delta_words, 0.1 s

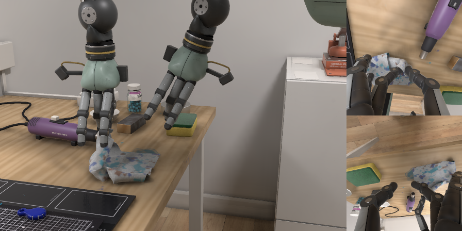R -3 272 878, -32 94 9, -32 -2 -95, 30, tips 0 -24 145, 23 101 131, 0 23 147, -23 101 131. L -146 296 845, 1 100 0, 17 0 98, 0, tips 0 10 146, 23 -77 145, 0 -5 148, -23 -78 145. Camera 366, 0 31 95, 100 1 0

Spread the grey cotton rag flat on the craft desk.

R left 5 down 6 near 13 tipaway 1 ccw 2 tipleft 1 close 1t500500500i500503498m500500500r500503498 L right 0 tipaway 0t500475487i500500499m500535475r500500500
